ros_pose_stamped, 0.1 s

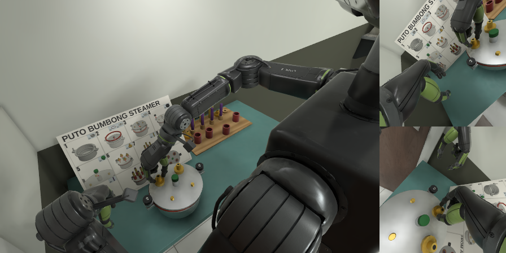R 404 193 940, 0 0 -100, 20 98 0, 11, tips 12 29 126, 18 65 126, 7 44 74, -10 41 66, -22 40 59. L 369 369 972, 0 0 -100, -93 36 0, 41, tips 15 -19 124, 23 -75 125, 6 -75 125, -10 -40 66, -22 -39 60. Base. Camera 11 356 1470, 61 -49 -62, -66 -75 -6
right_pose: {position: {x: 0.4039, y: 0.1932, z: 0.9399}, orientation: {x: -0.098, y: -0.995, z: 0.000, w: 0.002}}
right_gripper: {position: 0.0110}
right_thumb: {thumb_x: 0.0122, thumb_y: 0.0288, thumb_z: 0.1258}
right_index: {index_x: 0.0182, index_y: 0.0651, index_z: 0.1258}
right_middle: {middle_x: 0.0067, middle_y: 0.0444, middle_z: 0.0742}
right_ring: {ring_x: -0.0099, ring_y: 0.0408, ring_z: 0.0659}
right_little: {little_x: -0.0216, little_y: 0.0395, little_z: 0.0592}
left_pose: {position: {x: 0.3688, y: 0.3692, z: 0.9719}, orientation: {x: -0.568, y: 0.823, z: 0.000, w: 0.001}}
left_gripper: {position: 0.0406}
left_thumb: {thumb_x: 0.0151, thumb_y: -0.0193, thumb_z: 0.1240}
left_index: {index_x: 0.0234, index_y: -0.0747, index_z: 0.1253}
left_middle: {middle_x: 0.0065, middle_y: -0.0750, middle_z: 0.1250}
left_ring: {ring_x: -0.0097, ring_y: -0.0400, ring_z: 0.0665}
left_little: {little_x: -0.0215, little_y: -0.0394, little_z: 0.0600}
base: {forward: 0.0000, left: 0.0000, turn_left: 0.000}

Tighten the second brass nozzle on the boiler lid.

right_pose: {position: {x: 0.4040, y: 0.1931, z: 0.9399}, orientation: {x: -0.098, y: -0.995, z: 0.000, w: 0.002}}
right_gripper: {position: 0.0025}
right_thumb: {thumb_x: 0.0002, thumb_y: 0.0358, thumb_z: 0.1248}
right_index: {index_x: 0.0292, index_y: 0.0591, index_z: 0.1258}
right_middle: {middle_x: 0.0067, middle_y: 0.0444, middle_z: 0.0733}
right_ring: {ring_x: -0.0099, ring_y: 0.0409, ring_z: 0.0651}
right_little: {little_x: -0.0214, little_y: 0.0395, little_z: 0.0593}
left_pose: {position: {x: 0.3689, y: 0.3690, z: 0.9720}, orientation: {x: -0.568, y: 0.823, z: 0.001, w: 0.001}}
left_gripper: {position: 0.0408}
left_thumb: {thumb_x: 0.0152, thumb_y: -0.0191, thumb_z: 0.1241}
left_index: {index_x: 0.0234, index_y: -0.0739, index_z: 0.1248}
left_middle: {middle_x: 0.0060, middle_y: -0.0750, middle_z: 0.1251}
left_ring: {ring_x: -0.0097, ring_y: -0.0405, ring_z: 0.0661}
left_little: {little_x: -0.0214, little_y: -0.0389, little_z: 0.0597}
base: {forward: 0.0000, left: 0.0001, turn_left: 0.000}
